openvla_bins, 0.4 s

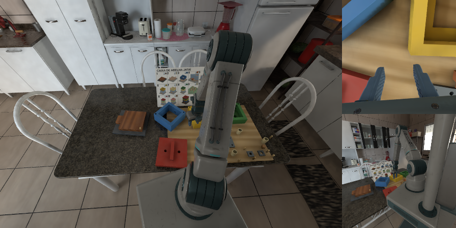R 146 58 889, -2 58 82, 95 -25 20, 44. Base. Camera 838, 0 -64 -77

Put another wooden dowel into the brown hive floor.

204 132 133 132 120 122 103 128 128 128
